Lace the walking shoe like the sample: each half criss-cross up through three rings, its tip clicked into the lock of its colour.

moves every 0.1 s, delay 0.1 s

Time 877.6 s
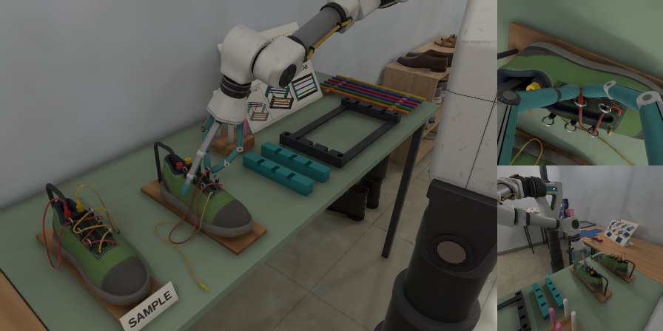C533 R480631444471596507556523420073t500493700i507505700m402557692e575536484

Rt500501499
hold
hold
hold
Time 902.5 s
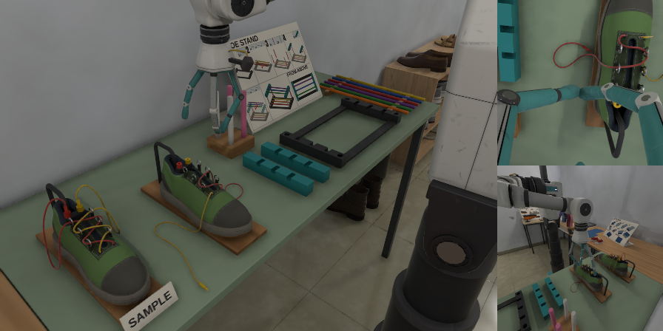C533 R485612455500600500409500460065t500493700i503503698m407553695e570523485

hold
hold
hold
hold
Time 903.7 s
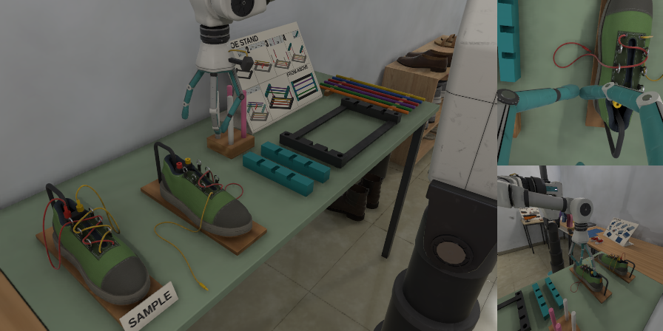C533 R485612455500600500408500460069t500491699i506504699m407553695e570523485

Rt500495500i506503500
Ri504502500
hold
hold
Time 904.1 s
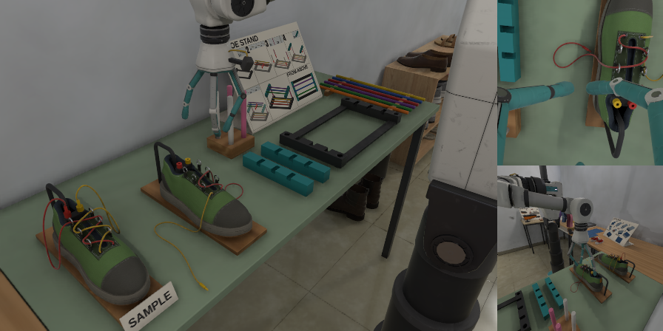C533 R485612455500600500408500460079t500485699i513508699m407553695e570523485

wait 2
R503506500500502500500
R507514502500505500500
R512525505500508500500
R514532507500511500500
R516537508500512501500
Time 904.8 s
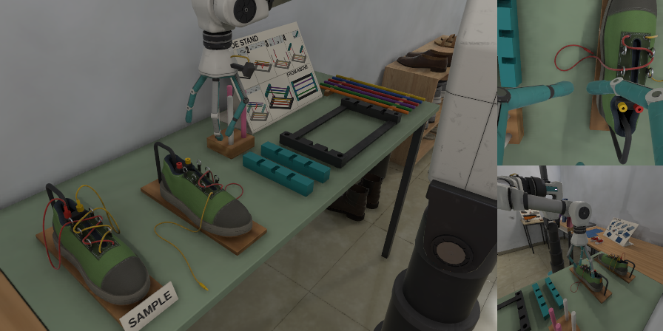C533 R487616456500600500407500464079t500485699i513508699m407553695e572525485

R517539509500513501500
R518540509500513501500
R518541509501513500500
R515541507501512500500
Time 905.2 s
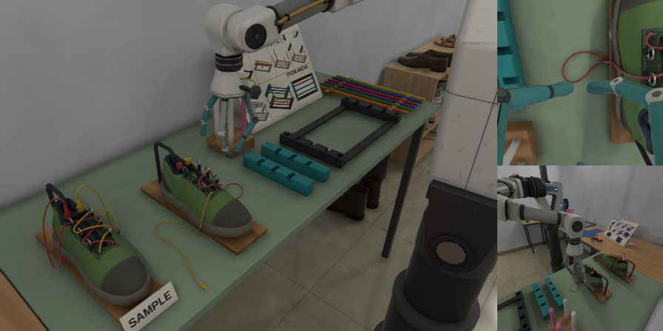C533 R493629459500600500402500478079t500485699i513508699m407553695e577532485

R512541505500510500500e508518499
R509542503500508500500
R507542501500507500500
R504536500501505501500
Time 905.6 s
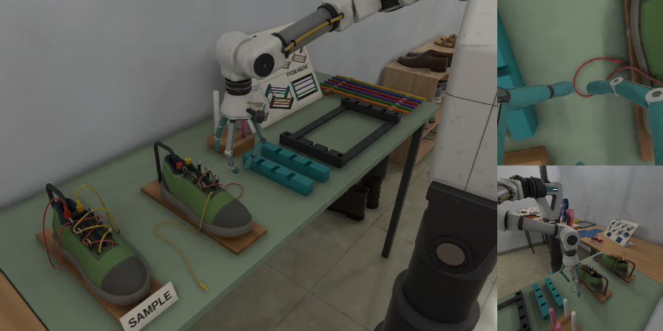C533 R497644462500600500400500490079t500485699i513508699m407553695e580539485

R503528498500504501500
R501516498
R501507498
hold
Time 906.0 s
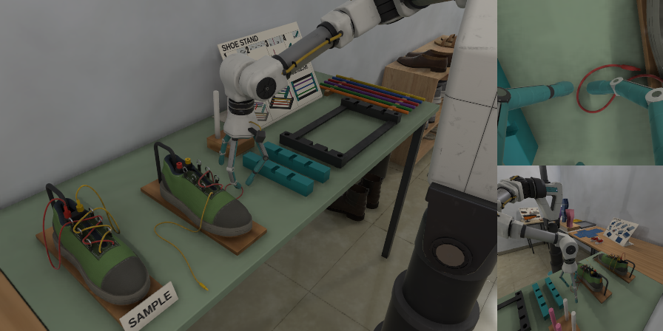C533 R498655462500600500400500496079t500485699i513508699m407553695e579544483

R500499499501500500500
hold
R500499498
hold
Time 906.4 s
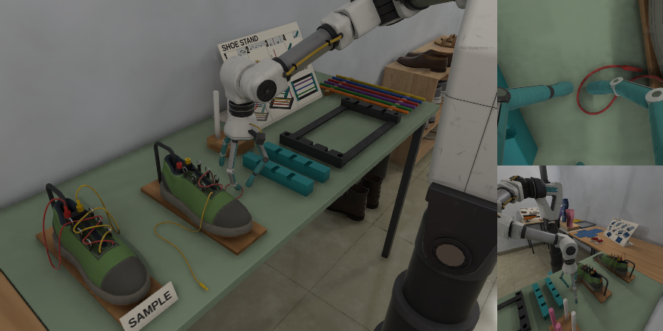C533 R498655462500600500400500496079t500485699i513508699m407553695e579545483

R501500498
R501501496
R501502496
R501502496
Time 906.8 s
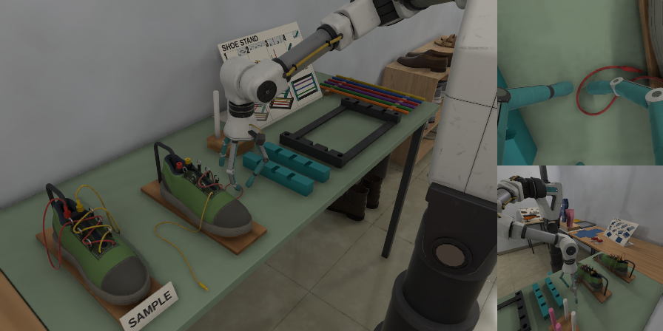C533 R498656462500600500400500496079t500485699i513508699m407553695e579545483

R501502497
hold
R501501498
hold
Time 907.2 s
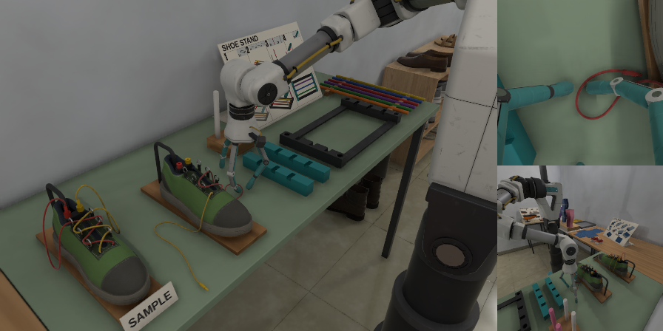C533 R498657461500600500400500496079t500485699i513508699m407553695e579546483

R500501498
hold
R500500498
R500500498
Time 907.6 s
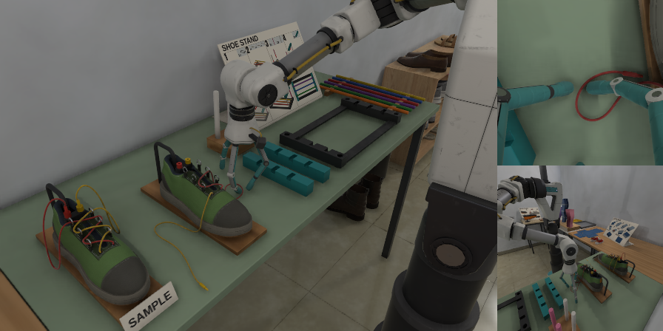C533 R499657461500600500400500496079t500485699i513508699m407553695e579546483

hold
R500500499
hold
hold
R500499499t500499500
hold
Rt500499501
Ri500500501
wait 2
R500499498501500498500
R500499498502500496500i500500499
